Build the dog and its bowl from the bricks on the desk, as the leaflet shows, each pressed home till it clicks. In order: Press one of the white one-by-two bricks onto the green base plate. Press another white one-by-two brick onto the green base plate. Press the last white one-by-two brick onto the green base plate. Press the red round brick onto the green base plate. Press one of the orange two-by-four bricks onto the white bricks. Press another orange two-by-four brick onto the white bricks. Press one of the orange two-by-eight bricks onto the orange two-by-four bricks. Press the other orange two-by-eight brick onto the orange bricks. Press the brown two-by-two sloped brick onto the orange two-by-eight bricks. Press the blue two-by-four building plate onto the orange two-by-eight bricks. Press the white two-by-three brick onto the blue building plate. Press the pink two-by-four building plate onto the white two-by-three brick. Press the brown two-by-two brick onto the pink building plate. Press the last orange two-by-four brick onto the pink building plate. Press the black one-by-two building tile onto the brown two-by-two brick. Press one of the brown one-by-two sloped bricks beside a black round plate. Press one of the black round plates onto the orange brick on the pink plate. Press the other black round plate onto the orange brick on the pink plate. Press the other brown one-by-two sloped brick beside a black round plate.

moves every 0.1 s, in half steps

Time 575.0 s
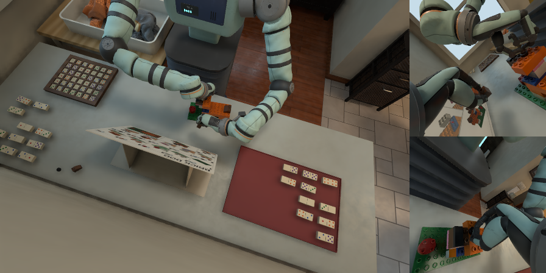C566 R507683373502600502575497566000t515534590i516542591m506538553e425632384 L501681341463590522586542471004t513472604i513450605m506462553e582664377

R495478502
R479470502500508500500
R462472500500520500500
R448480498501526498500
R440488497500530500500
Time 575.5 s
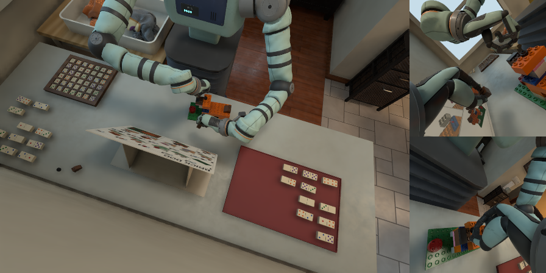C566 R500677372503600502583497556000t515534590i516541591m506538553e415629387 L501681341463590522586542471004t512472604i513450605m506462553e582664377

R438492496500532500500
R438494496500532500500
R438494496502532501500
R436494495502532501500
R436494495500532500500
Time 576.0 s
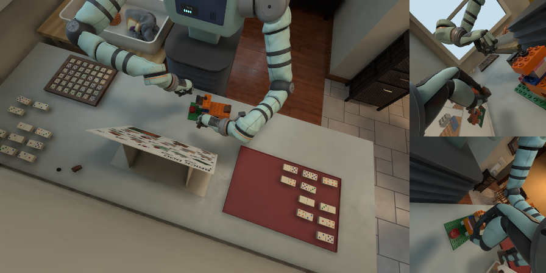C566 R482676371503600501596497528000t515534590i516541591m506538553e397627397 L501681341463590522586542471004t512472604i513450605m506462553e582664377

R438494496500532500500
R438494496500532500500
R437494498500532500500
R437494498500532500500
R440494497502532501500
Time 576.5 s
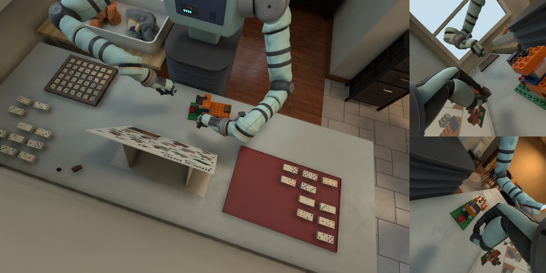C566 R465675369504600500600496497000t515534590i516541591m506538553e382624411 L501681341463590522586542471004t512472604i513450605m506462553e582664377

R441492495502532501500
R441492495500532500500
R441494495500532500500
R439498494500532500500
R441502490500532500500
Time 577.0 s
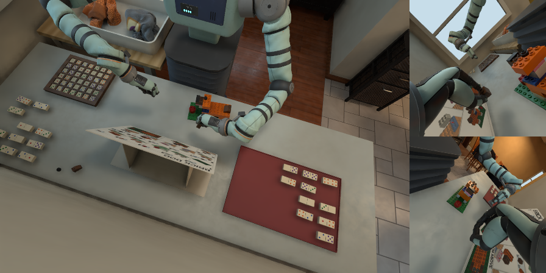C566 R448674368504600499594496466000t515534590i516541591m506538553e374619425 L501681341463590522586542471004t512472604i513450605m506462553e582664377

R442506487502532501500
R443508485503532499500
R441506484501532498500
R442506487501532498500
R444508488500532500500
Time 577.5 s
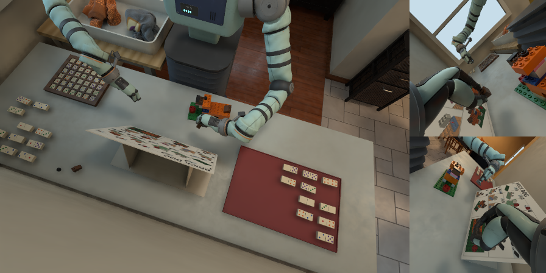C566 R432676364505600500579496439000t515534590i516541591m506538553e370616435 L501681341463590522586542471004t512472604i513450605m506462553e582664377

R442508487502532501500
R443508485503532499500 Lt503485494
R443508485501532498500
R443506485500532500500
R443506485500532500500
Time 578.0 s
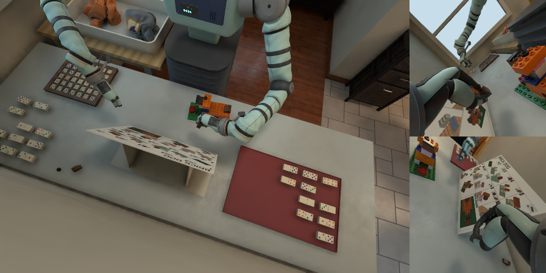C566 R417679360506600500559496420000t515534590i516541591m506538553e369614440 L501681341463590522586542471004t513472604i513450605m506462553e582664377

R443506485503532499500
R443506485503532499500
R443506485500532500500
R445506486500534500500
R444506488500534500500
